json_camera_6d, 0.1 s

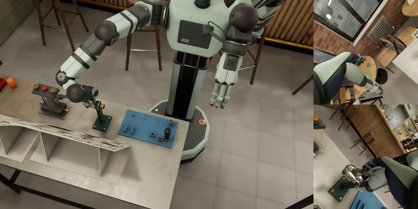R -292 -22 1143, -4 57 82, 21 -80 56, 44, tips 13 11 104, 20 68 106, 5 68 106, -8 34 55. L 172 -42 737, -4 57 82, 27 -79 56, 81, tips 13 10 103, 18 -89 104, 3 -89 105, -11 -90 102. Base. Camera 1126, 4 -57 -82
{"right": {"position": [-0.292, -0.022, 1.143], "rotation": [-0.976, -0.196, 0.091, 0.213, -0.801, 0.559], "gripper": 0.044, "thumb": [0.013, 0.011, 0.104], "index": [0.020, 0.068, 0.106], "middle": [0.005, 0.068, 0.106], "ring": [-0.008, 0.034, 0.055]}, "left": {"position": [0.172, -0.042, 0.737], "rotation": [-0.963, -0.242, 0.117, 0.266, -0.787, 0.556], "gripper": 0.081, "thumb": [0.013, 0.010, 0.103], "index": [0.018, -0.089, 0.104], "middle": [0.003, -0.089, 0.105], "ring": [-0.011, -0.090, 0.102]}, "base": [0.000, 0.000, 0.000]}

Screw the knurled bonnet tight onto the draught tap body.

{"right": {"position": [-0.292, -0.022, 1.144], "rotation": [-0.977, -0.196, 0.090, 0.212, -0.798, 0.565], "gripper": 0.044, "thumb": [0.013, 0.011, 0.105], "index": [0.020, 0.068, 0.105], "middle": [0.005, 0.068, 0.106], "ring": [-0.008, 0.034, 0.055]}, "left": {"position": [0.172, -0.042, 0.737], "rotation": [-0.963, -0.242, 0.117, 0.266, -0.788, 0.555], "gripper": 0.081, "thumb": [0.013, 0.010, 0.103], "index": [0.018, -0.089, 0.104], "middle": [0.003, -0.089, 0.105], "ring": [-0.011, -0.090, 0.102]}, "base": [0.000, 0.000, 0.000]}
